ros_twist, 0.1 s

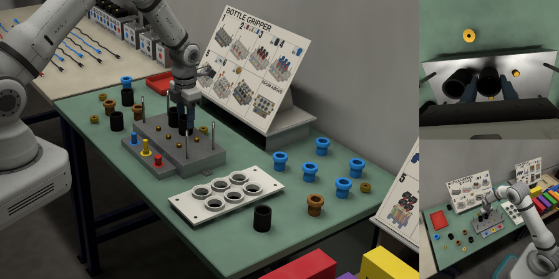R 615 -95 911, 0 0 -100, -33 -94 0, 43. Base. Camera -579 -1070 1731, 70 52 -50, 60 -80 1

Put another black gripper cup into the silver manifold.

twist: {linear: {x: 0.000, y: 0.000, z: 0.000}, angular: {x: 0.00, y: 0.00, z: 0.00}}
gripper: {position: 0.058}
cmd_vel: {linear: {x: 0.000, y: 0.000}, angular: {z: 0.00}}
